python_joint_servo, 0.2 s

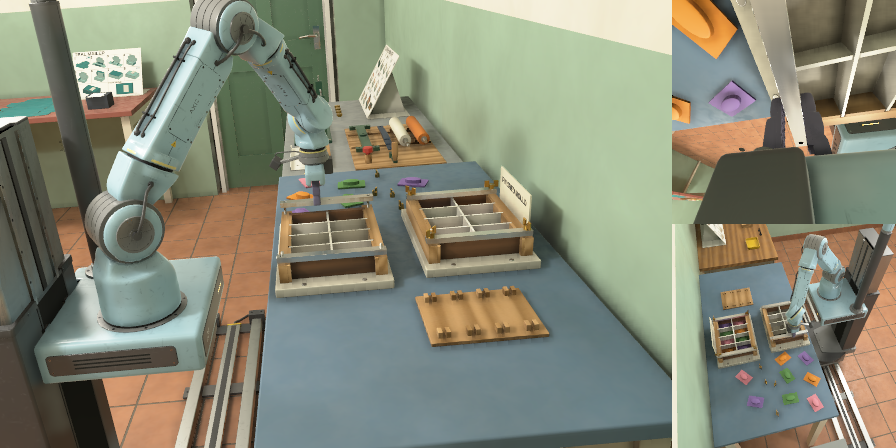R joints -32 33 15 109 -25 46 43, 409 332 95, 0 0 -100, 0 -100 0, 17. Torso joints 531. Base. Camera 409 -1046 603, 3 92 -39, 100 -6 -7
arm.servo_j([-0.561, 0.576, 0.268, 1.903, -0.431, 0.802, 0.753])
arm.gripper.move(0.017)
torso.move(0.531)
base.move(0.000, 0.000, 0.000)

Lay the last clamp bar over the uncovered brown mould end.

arm.servo_j([-0.562, 0.578, 0.267, 1.906, -0.432, 0.797, 0.756])
arm.gripper.move(0.000)
